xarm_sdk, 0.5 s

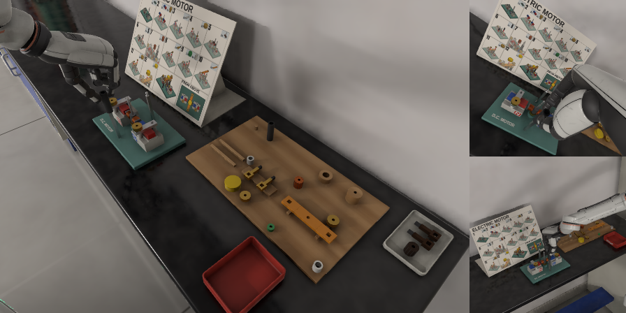R 623 220 162, 8 6 -100, 93 -36 5, 3, tips 22 49 176, 23 81 178, 9 64 89, -14 61 79, -31 60 72. Base. Camera 216 -368 606, 60 33 -73, 47 -88 -1
arm.set_servo_cartesian([623.4, 220.4, 162.0, 177.0, -4.7, 68.9])
arm.set_gripper_position(17)
arm.move_thumb(22.1, 48.9, 176.0)
arm.move_index(22.8, 81.5, 178.3)
arm.move_middle(9.4, 64.3, 88.9)
arm.move_ring(-14.0, 61.0, 79.2)
arm.move_little(-31.2, 59.7, 72.3)
base.move(0.0, 0.0, 0.0)

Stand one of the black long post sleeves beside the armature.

arm.set_servo_cartesian([623.7, 221.2, 151.4, 177.0, -4.7, 68.9])
arm.set_gripper_position(0)
arm.move_thumb(22.1, 66.9, 171.0)
arm.move_index(25.7, 63.3, 172.0)
arm.move_middle(9.3, 64.0, 88.7)
arm.move_ring(-14.2, 60.7, 79.3)
arm.move_little(-30.2, 58.8, 72.7)
base.move(0.0, -0.1, 0.0)
